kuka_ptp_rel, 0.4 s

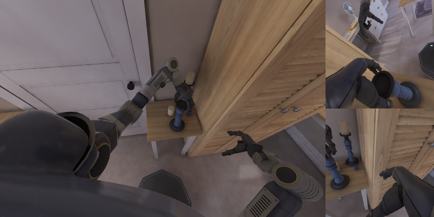R joints -4 -7 26 131 33 -88 10, 382 -188 983, 9 49 -87, 98 -18 0, 96, tips 15 -12 123, 23 106 124, 6 106 125, -10 40 66, -22 39 60. L joints 15 55 -35 63 68 -104 -76, 524 80 983, 0 0 -100, 27 96 0, 78, tips 17 0 124, 24 -93 125, 6 -93 125, -9 -41 57, -22 -41 52. Torso joints 643. Base. Camera 102 28 1495, 55 23 -80, 39 -92 0

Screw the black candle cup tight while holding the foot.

R: PTP_REL {A1 0.01, A2 0.11, A3 0.02, A4 -0.14, A5 -0.01, A6 -0.02, A7 -0.05}
L: PTP_REL {A1 3.80, A2 -12.51, A3 1.72, A4 21.65, A5 -18.29, A6 11.56, A7 37.72}
L: GRIP(81.2)
L: SET_thumb({thumb_x -1.3, thumb_y -1.1, thumb_z 0.0})
L: SET_ring({ring_x 0.0, ring_y 0.0, ring_z 4.0})
L: SET_little({little_x 1.0, little_y 2.4, little_z 4.8})
